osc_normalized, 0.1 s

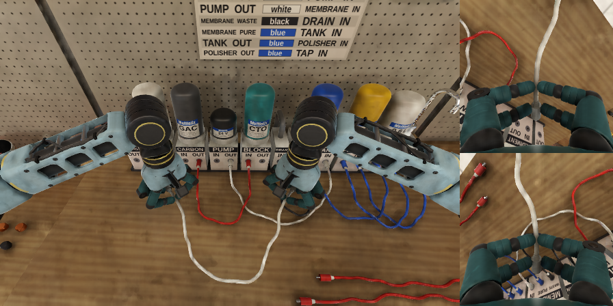R 419 -140 137, 1 -1 -100, 62 78 0, 1, tips 19 -8 109, 19 9 109, -19 13 109, -19 -13 108. L 419 135 139, 1 1 -100, -61 79 0, 1, tips 19 8 109, 19 -9 109, -19 -13 109, -19 13 109. Base. Head 0 45. Camera 135 0 570, 71 0 -71, 0 -100 0

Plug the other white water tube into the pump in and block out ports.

[0.000, -0.003, 0.000, 0.000, 0.000, 0.000, 1.00, 0.000, 0.000, 0.000, 0.000, 0.000, 0.000, 0.000, 0.000, 0.000, 0.000, 0.000, 0.000, 0.000, -0.003, 0.001, 0.000, 0.000, 0.000, 1.00, 0.000, 0.000, 0.000, 0.000, 0.000, 0.000, 0.000, 0.000, 0.000, 0.000, 0.000, 0.000, 0.008, -0.018, 0.000, 0.000, 0.000]
